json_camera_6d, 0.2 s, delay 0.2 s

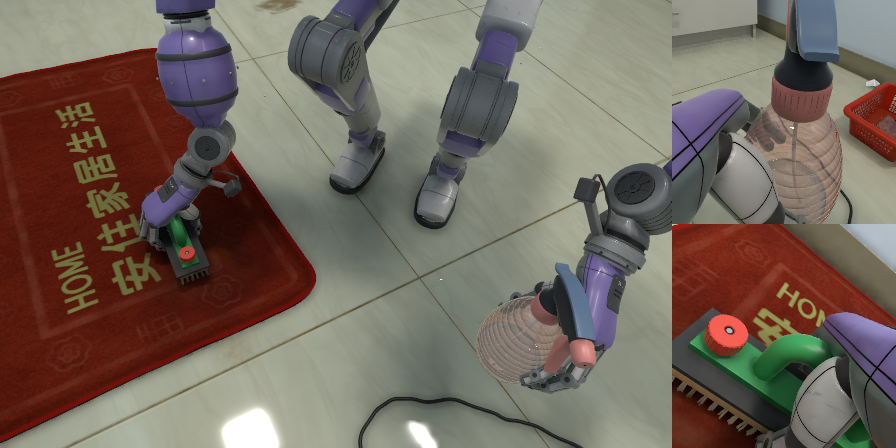R -303 28 900, -8 61 79, -86 36 -37, 46, tips 15 10 124, 20 71 125, 4 70 124, -13 71 121. L 230 145 592, -67 49 55, -8 -79 61, 81, tips 15 -1 124, 21 -96 125, 4 -97 125, -13 -91 122. Base. Camera 775, 9 -62 -78
{"right": {"position": [-0.303, 0.028, 0.900], "rotation": [0.507, 0.707, -0.493, -0.858, 0.360, -0.366], "gripper": 0.046, "thumb": [0.015, 0.010, 0.124], "index": [0.020, 0.071, 0.125], "middle": [0.004, 0.070, 0.124], "ring": [-0.013, 0.071, 0.121]}, "left": {"position": [0.230, 0.145, 0.592], "rotation": [-0.738, -0.365, -0.567, -0.077, -0.790, 0.609], "gripper": 0.081, "thumb": [0.015, -0.001, 0.124], "index": [0.021, -0.096, 0.125], "middle": [0.004, -0.097, 0.125], "ring": [-0.013, -0.091, 0.122]}, "base": [0.000, 0.000, 0.000]}

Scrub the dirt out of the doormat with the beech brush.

{"right": {"position": [-0.321, 0.035, 0.895], "rotation": [0.506, 0.709, -0.492, -0.859, 0.358, -0.366], "gripper": 0.031, "thumb": [0.017, 0.055, 0.112], "index": [0.021, 0.047, 0.117], "middle": [0.004, 0.060, 0.121], "ring": [-0.012, 0.066, 0.120]}, "left": {"position": [0.230, 0.145, 0.592], "rotation": [-0.738, -0.365, -0.567, -0.077, -0.790, 0.609], "gripper": 0.066, "thumb": [0.016, -0.045, 0.117], "index": [0.019, -0.066, 0.125], "middle": [0.005, -0.082, 0.124], "ring": [-0.012, -0.087, 0.122]}, "base": [0.000, 0.000, 0.000]}
